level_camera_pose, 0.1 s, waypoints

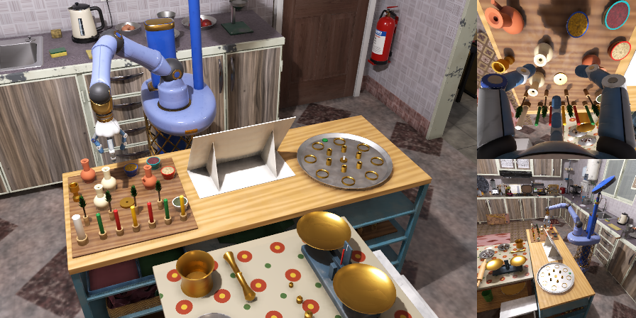R -476 986 1391, 0 100 2, 98 0 -21, 70, tips 0 -45 147, 36 21 146, -36 21 146. Base. Camera 1176, 0 59 81, 100 0 0
R381747598500600502598500479070t500500500i500500500m500500500 B500500500

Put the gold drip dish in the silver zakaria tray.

R386761587501600501597500474073t500499500i502501500m498501500 B500500499
